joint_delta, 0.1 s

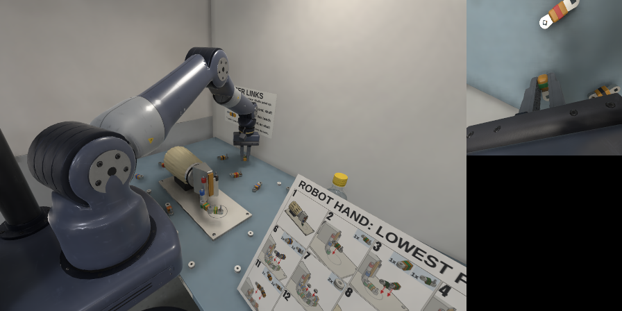R joints -21 76 40 0 63 149, 654 229 49, 1 0 -100, -78 62 0, 15. Torso joints 577. Base. Camera 37 -369 500, 60 66 -46, 75 -66 3

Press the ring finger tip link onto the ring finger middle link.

R500500499500500500485 B500500500
